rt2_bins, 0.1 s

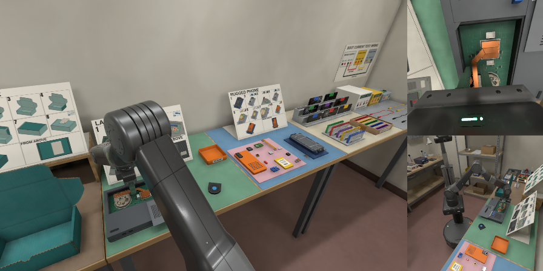R 302 574 35, 0 0 -100, -60 -80 0, 22. Base. Camera -89 44 659, 76 38 -52, 45 -89 0

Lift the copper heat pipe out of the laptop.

0 128 128 128 128 128 128 204 128 128 128
